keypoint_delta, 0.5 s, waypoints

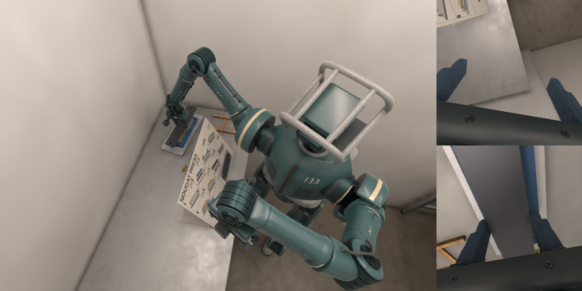R -199 983 796, 6 98 16, -94 0 35, 54. L 35 618 150, 0 100 0, 74 0 -67, 110. Base. Camera 1073, 0 83 55, 100 0 0

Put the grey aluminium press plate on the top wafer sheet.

R499503500490500503509500496 L500500500 B500500500
